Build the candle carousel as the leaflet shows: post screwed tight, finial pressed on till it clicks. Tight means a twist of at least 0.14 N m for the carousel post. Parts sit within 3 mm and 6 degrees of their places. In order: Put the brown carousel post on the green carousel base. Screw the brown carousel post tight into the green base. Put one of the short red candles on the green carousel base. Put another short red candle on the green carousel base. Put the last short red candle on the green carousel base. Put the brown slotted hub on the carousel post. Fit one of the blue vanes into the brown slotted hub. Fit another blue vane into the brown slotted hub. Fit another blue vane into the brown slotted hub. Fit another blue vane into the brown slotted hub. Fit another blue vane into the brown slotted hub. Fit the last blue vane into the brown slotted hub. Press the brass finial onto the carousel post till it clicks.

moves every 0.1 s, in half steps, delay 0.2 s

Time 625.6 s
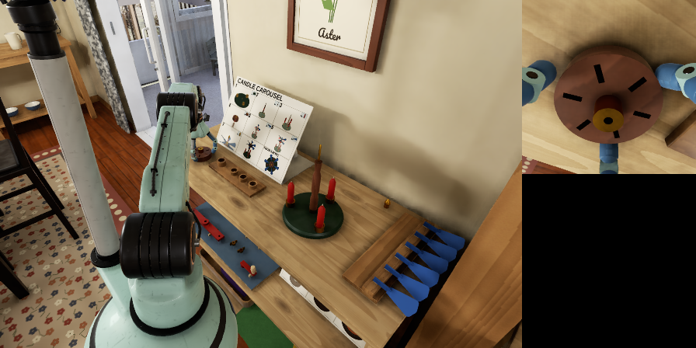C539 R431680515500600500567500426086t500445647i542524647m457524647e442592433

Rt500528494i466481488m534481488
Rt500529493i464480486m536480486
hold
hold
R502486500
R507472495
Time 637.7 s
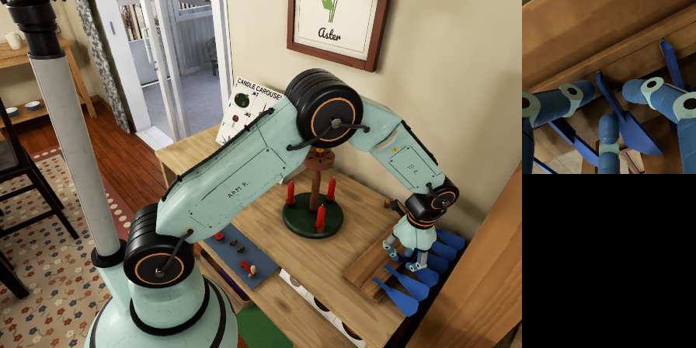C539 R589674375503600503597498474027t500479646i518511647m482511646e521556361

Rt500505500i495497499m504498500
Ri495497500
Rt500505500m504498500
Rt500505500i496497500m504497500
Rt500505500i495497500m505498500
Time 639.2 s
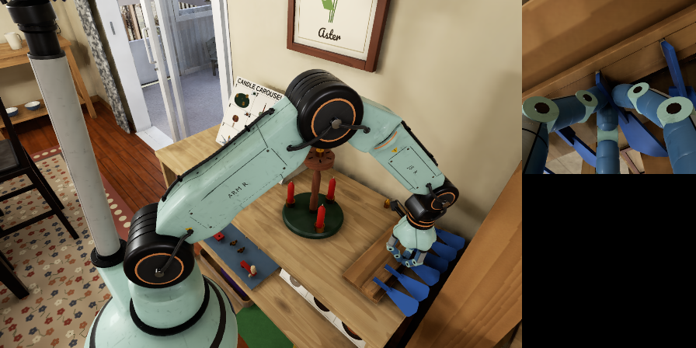C539 R589674375503600503597498474000t500492646i509505647m494502646e521556361

hold
hold
R500490500
R500480500
R502474498
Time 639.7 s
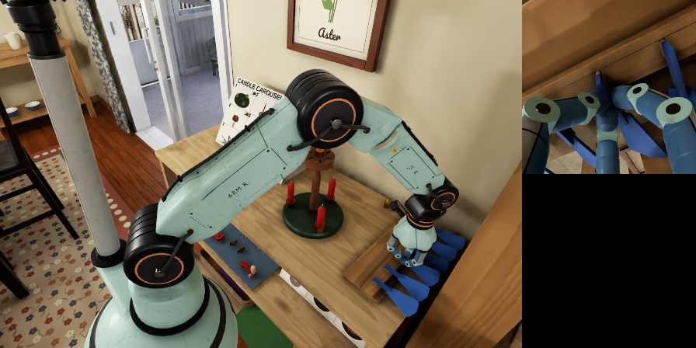C539 R589673375503600503597498474000t500493645i509505647m495501645e521556361

R500470500500502500500
R489460508500512500500
R475454519498524502500
R458442534499534504500
R443436545499540504500
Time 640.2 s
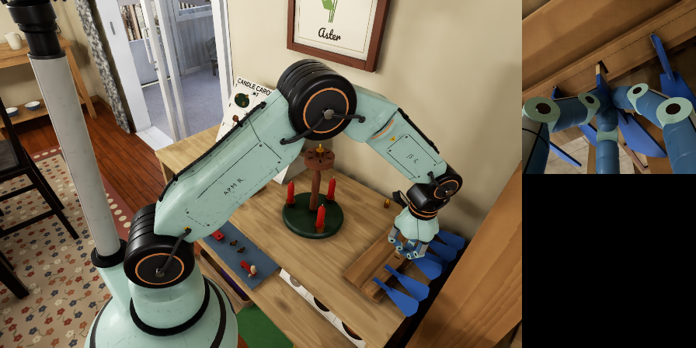C539 R587664376503600502594498465000t500493645i509505646m495501645e515550361

R434432547498542502500
R429432546498544502500
R429432544499546504500
R429430542499546504500
R428430540499548504500
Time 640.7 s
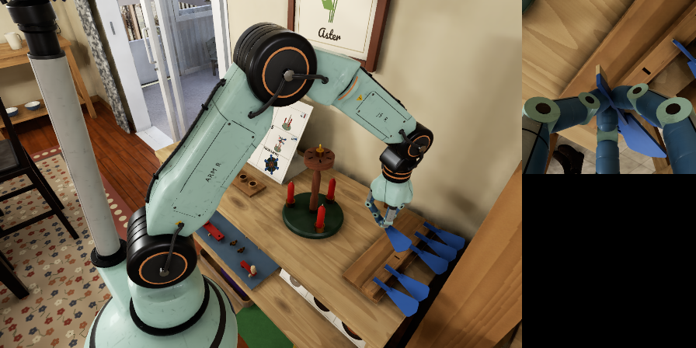C539 R569646388501600500573499431000t500493645i509505646m495501645e498537363

R428430538499550504500
R426430538496554503500
R424430539496558503500
R427432542496560503500
R426436551496564503500
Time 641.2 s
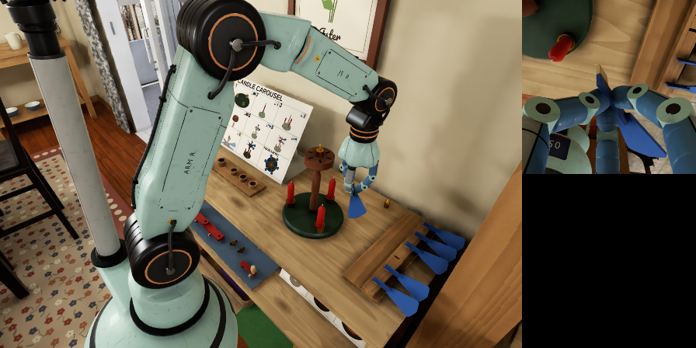C539 R549626398500600497532497405000t500493645i509505646m495501645e480527361

R428446560496568503500
R431460568496570503500
R443478574494566503500
R453494574494558501500
R470508557496544501500
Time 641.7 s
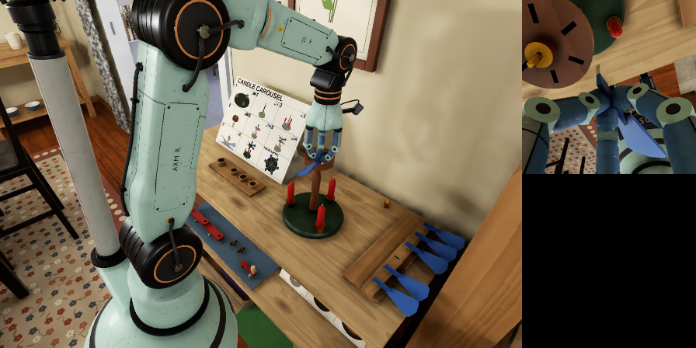C539 R530613414496600494471493405000t500493645i509505646m495501645e471525362

R484514534498528502500
R494510513498514502500
hold
hold
R500502500502500502500
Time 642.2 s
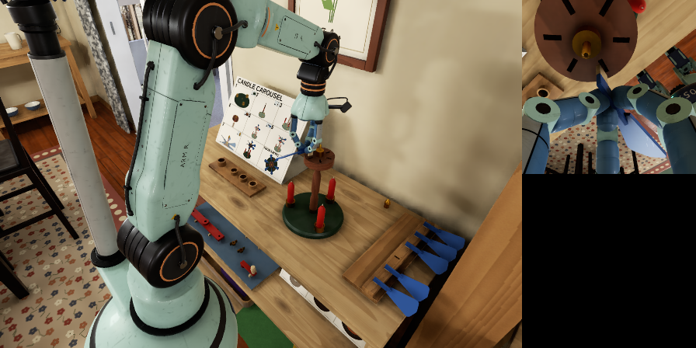C539 R526615423494599492449490414000t500493645i509505646m495501645e473527366

R504502497511500502500
R507502493517502505500
R505502493513502504500
R502506498
R498510502
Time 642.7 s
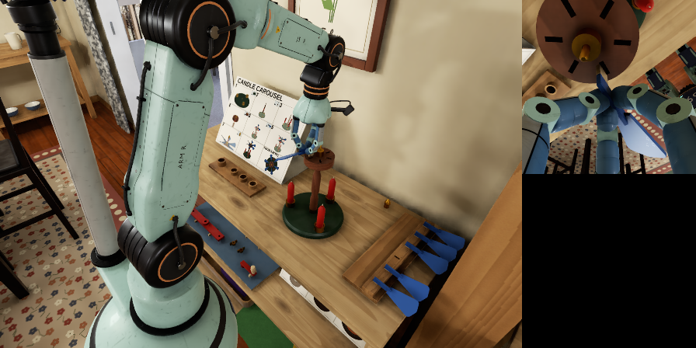C539 R526616422492600500448496414000t500493645i509505646m495501645e473526364

R498510500
R500510500
R502512500
R500500500
Ri468480472
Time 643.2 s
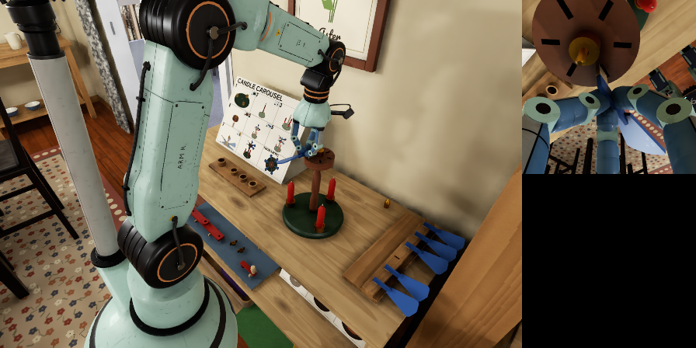C539 R526618422492600501449496414000t500493644i508506646m495501645e473526364

hold
hold
hold
hold
R502496500
R500492502
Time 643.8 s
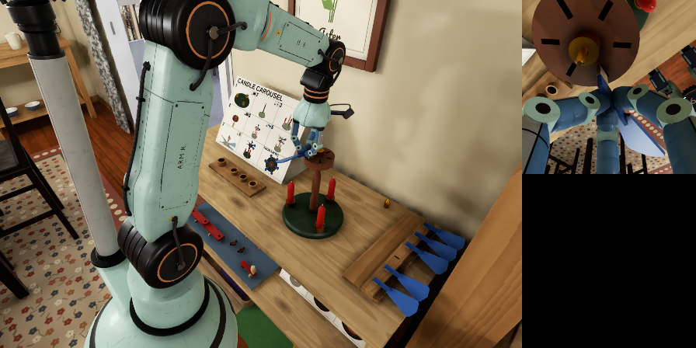C539 R526617422492600500449496414000t500493645i508505646m495501645e473526364

R498490502
R498490502
R498494502
hold
hold
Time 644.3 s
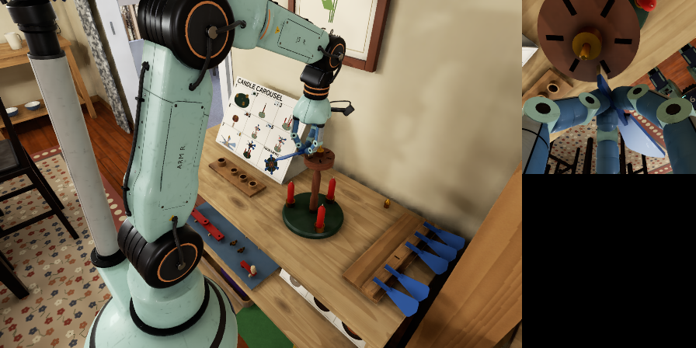C539 R526615422492600500449496414000t500493645i508505646m495501645e472526364

hold
R504500499498500500500
R508500499493498503500
R508504499493498503500
R504508499
R500510498
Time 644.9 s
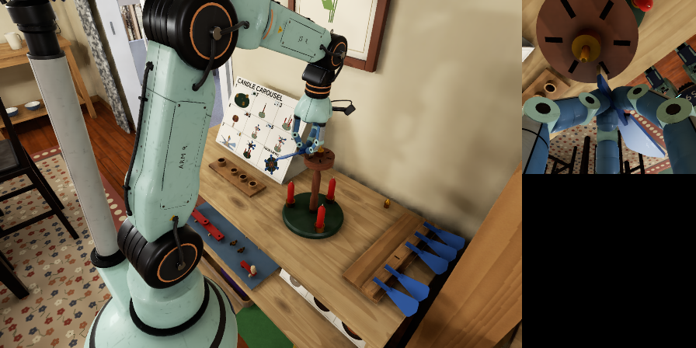C539 R527616422490599497449492414000t500493645i508505646m495501645e474527366

R500510498
R500512500
R500512502
R500498500
hold
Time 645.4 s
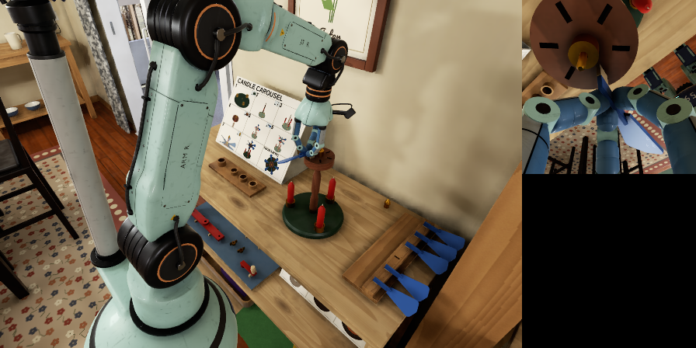C539 R527618422490599497449492414000t500494644i508506646m495501645e475527366

R502500502
hold
hold
hold
R498496502498498498500
R496492503496498499500
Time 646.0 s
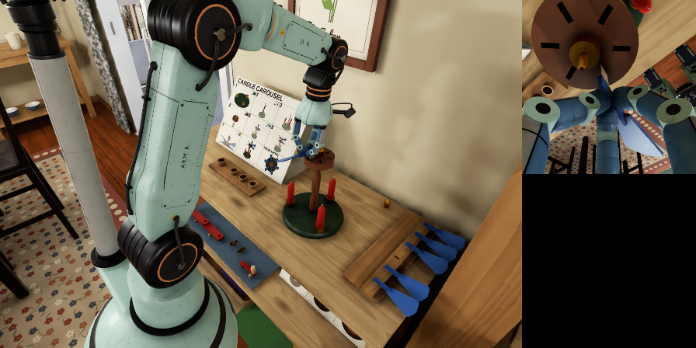C539 R527617422490599497449492414000t500493645i508506646m495501645e475527366

R493494505494498499500
R493498505492498500500
hold
hold
hold
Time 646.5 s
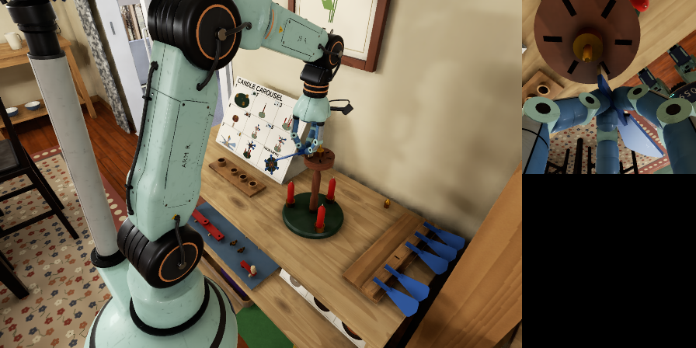C539 R526616423491599491451488414000t500493645i508506646m495501645e475527368

hold
R500500498
R501502496
R501504496500500498500
R500506498
R500508500
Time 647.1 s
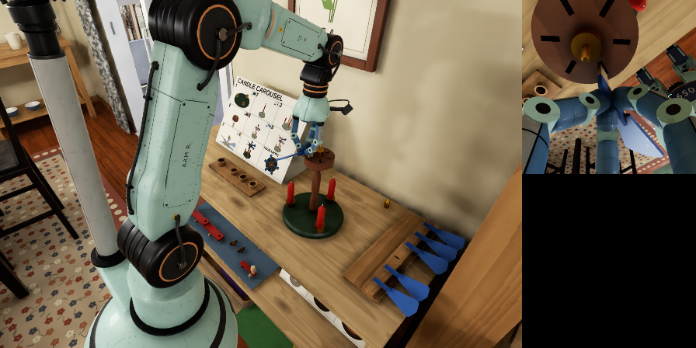C539 R526617422492599491451488414000t500493645i508506646m495501645e474527367

R500510500
R500510500
R500510500
R500510500
R500512500
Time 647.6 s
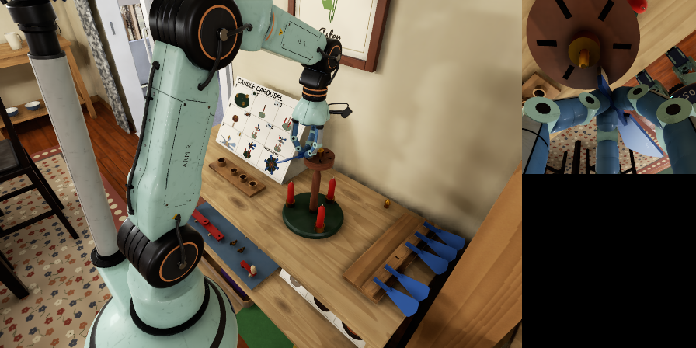C539 R526619422492599491451488414000t500493645i508506646m495501645e475527368

R500512500
R500510500
R500506500
hold
hold
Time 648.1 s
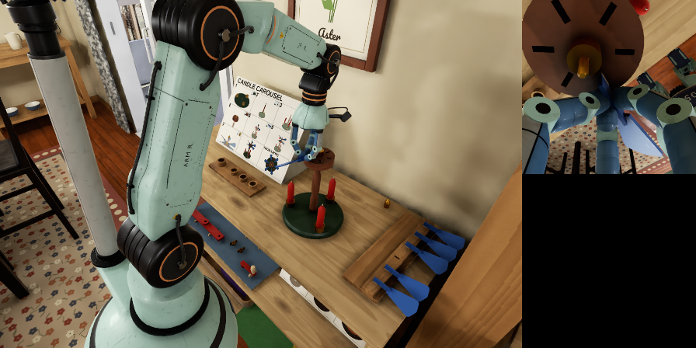C539 R526622422492599491451488414000t500493645i508506646m495501645e475528368

Rt500512493i482489488m517491488
Rt500499500i499500500m501500500
Rt500498500i502501500m498501500
Rt500497500i503501500m497502500
Rt500497500i504501499m494504500
Rt500496500i504501499m495505500
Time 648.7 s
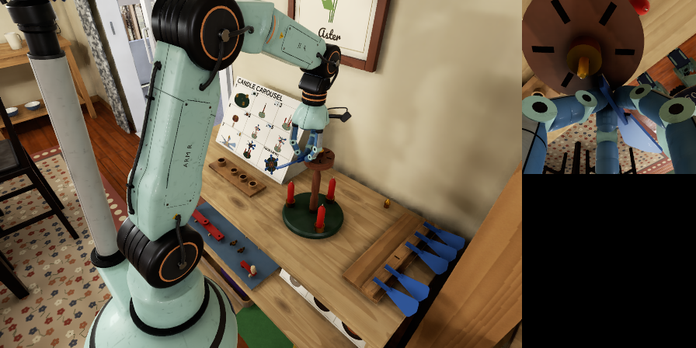C539 R526622422492599491451488414005t500490645i511508647m492502646e475528368

Rt500495502m496504501
Rt500494502i501500501
hold
Rt500494502m499501500
hold
Rt500495502i500500499
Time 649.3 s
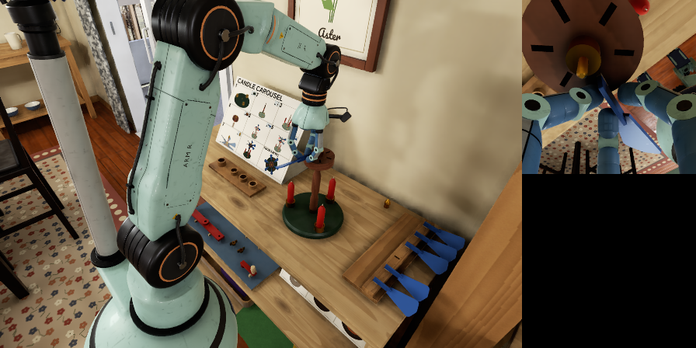C539 R526622422492599491451488414015t500485646i514508647m487507646e475528368

Rt500495502
hold
R500496500
R500486500t500495502
R502470491500490500500t500492501i505503500m495503500
R507456474504472499500t500497499
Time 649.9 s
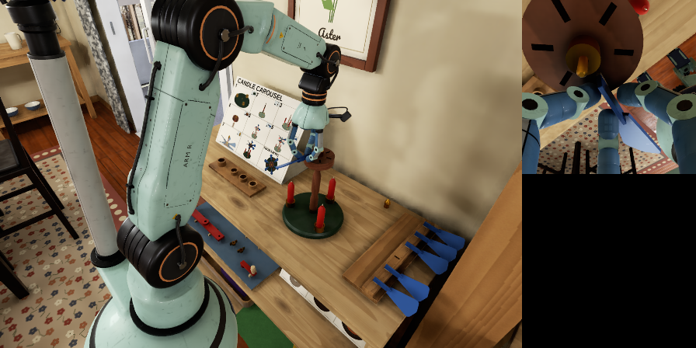C539 R526621422492599491451488414018t500481647i514508646m486507646e475528368

R519466450508454499500t500500499
R533498427508440500500
R546530420506434501500
R553548425506434499500
R554558433506438497500
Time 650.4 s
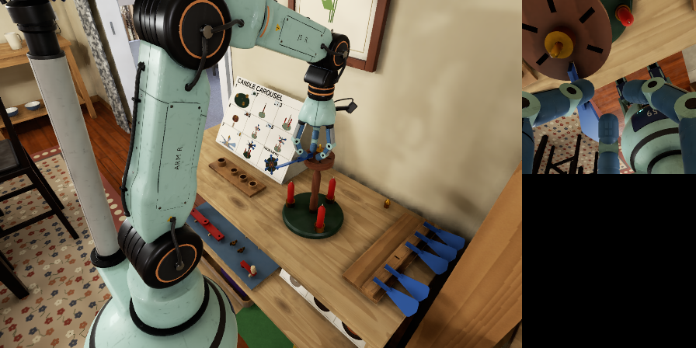C539 R531616410495600494486494401027t500478647i519511646m481510646e472525360

R558564438506440497500
R560566442504442497500
R561568446502444498500
R561566448501448496500
R561566448503450495500
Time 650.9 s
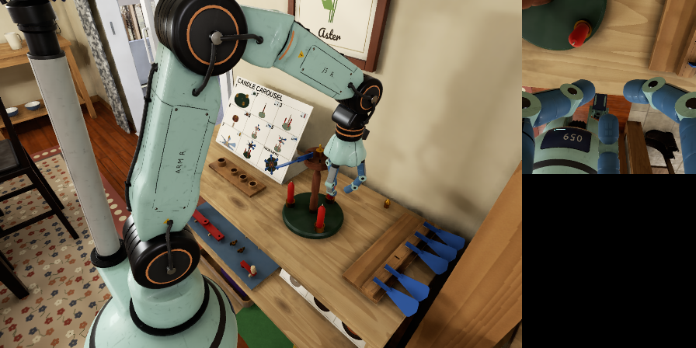C539 R547632393498600498542499409027t500478647i519511646m481510646e482528360

R559566446503454495500
R561566446501454496500
R563566445501454496500
R561564446501454496500
R559562448501454494500
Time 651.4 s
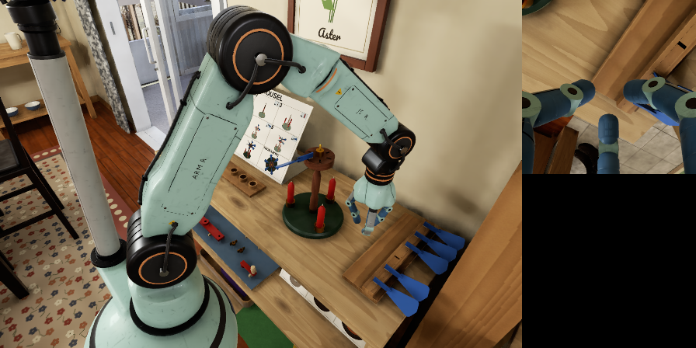C539 R564650378500600501577500437027t500478647i519511646m481510646e498536360

R552558453501458496500
R540546464501466496500
R526530477501476496500
R514518487500486498500
hold
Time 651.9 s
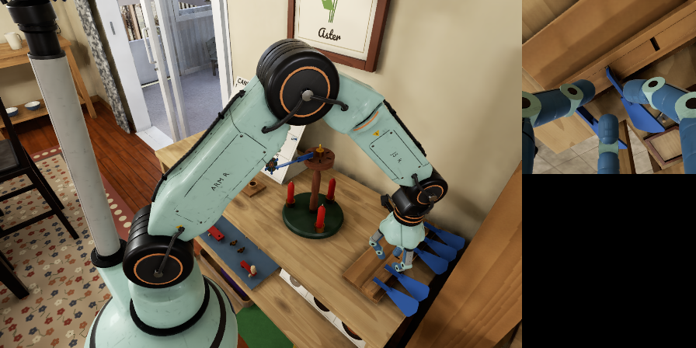C539 R578665366503600503595499469027t500478647i519511646m481510646e512545356

R502500500
R500500500500500498500
hold
hold
R500506500500498500500
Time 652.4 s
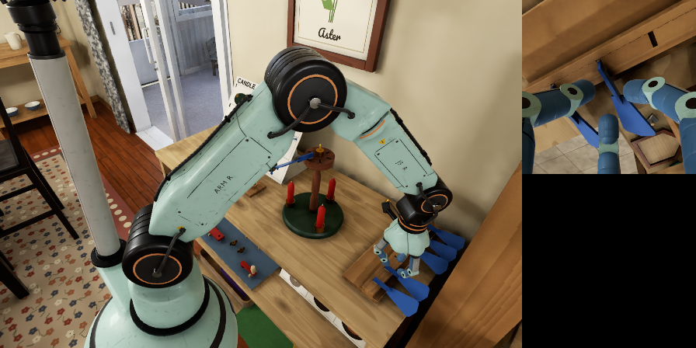C539 R579667365503600503596498473027t500478647i519511646m481510646e512546356

R500512500
R500524500
R500530500500498500500
R500528500
R500518500
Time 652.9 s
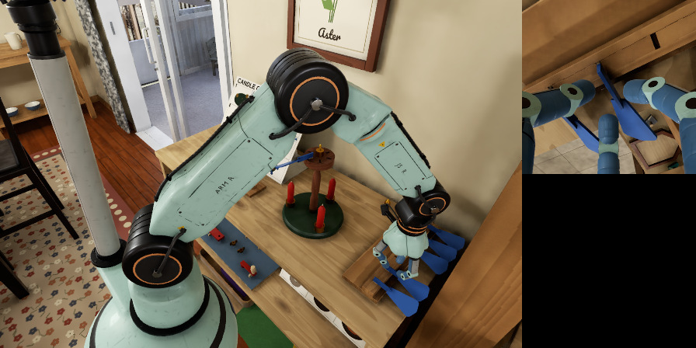C539 R579671365503600503597498474027t500478647i519511646m481510646e515548356

hold
R500502500
Rt500506500i496498500m504498500
hold
Rt500506500i496498500m504498500
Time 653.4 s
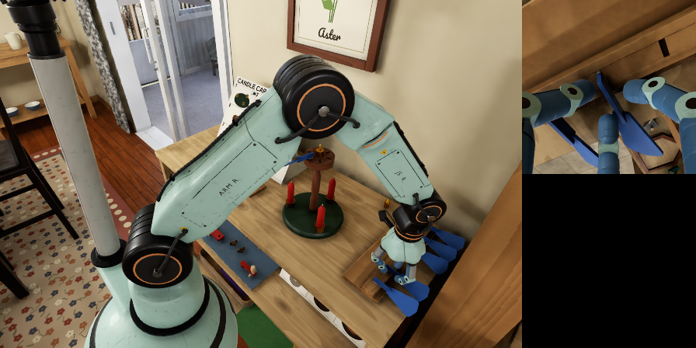C539 R579674365503600503597498475027t500479647i519511646m481510646e516549357

Rt500506500i496498500m505498500
Rt500505500i496498500m504498500
Rt500506500i496497500m504498500
Rt500506500i496497500m504497500
Rt500506500i496497500m504497500
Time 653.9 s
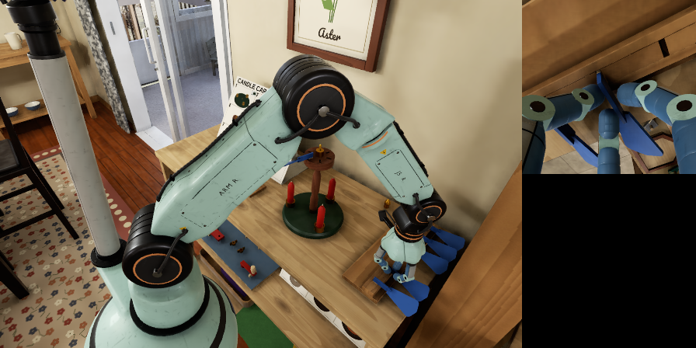C539 R579674365503600503597497475011t500489647i513508646m488507647e516549357

Rt500500499i500499500m505497500
Rm505498500
Rt500503499i497498499m502500499
Rt500514494i484491491m512494491
Rt500523487i474485481m523487481
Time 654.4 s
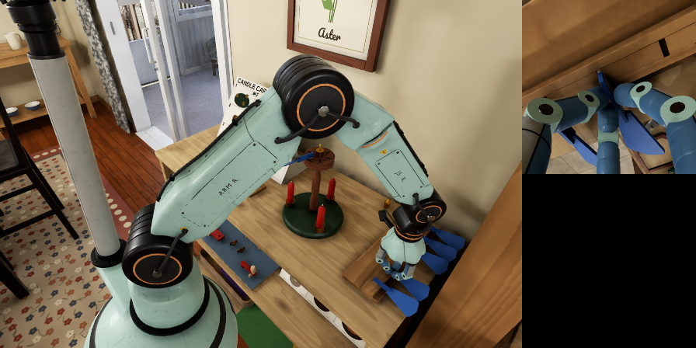C539 R579674365503600503597497475005t500491647i512507647m492504648e516549357

Rt500524484i471483476m527485476
Rm526485478
Ri472483477
Ri472483478
hold
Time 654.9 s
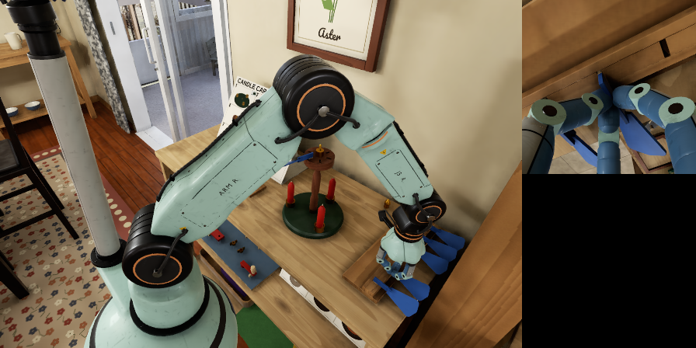C539 R579674365503600503597498475000t500495646i509506646m494503645e516549357

hold
R502490500
R502480500
R502474498
R500472500t500524484i471482476m527485477
R496464511500498500500t500521486i474483479m525486480
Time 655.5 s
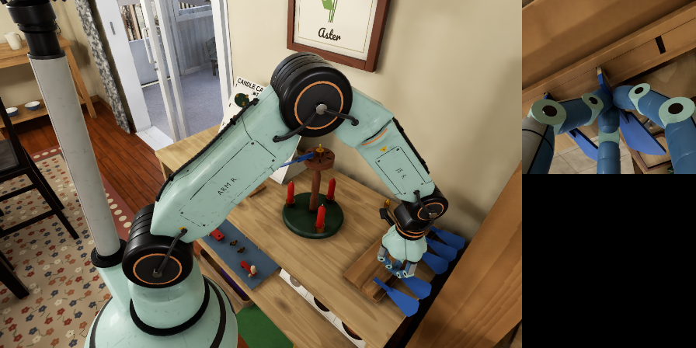C539 R579670365503600503597497475000t500495646i509506646m494503645e514548356

R486458523500494500500t500519488i477485482m522488483
R474448544498494498500
R466440559498494498500
R460434569500492498500
R460434569500492498500t500520487i475484481m523487482
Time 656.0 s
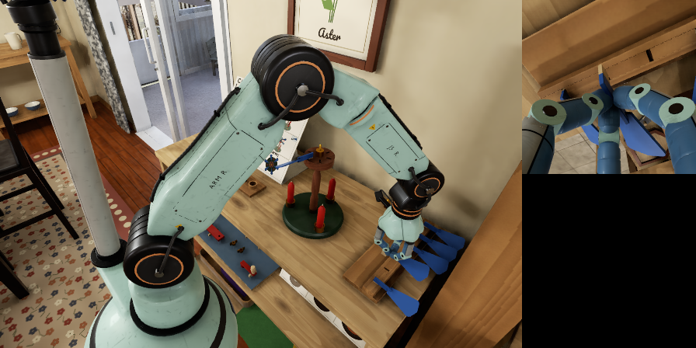C539 R574657374505600502598496479000t500495646i509506646m494503645e505540359

R460432567500494500500
R462430566500496500500t500522485i472483478m526485479
R462428566500494500500t500525483i470481474m528484475
R461428564498494498500t500526481i469480472m530483473
R461426562498494498500
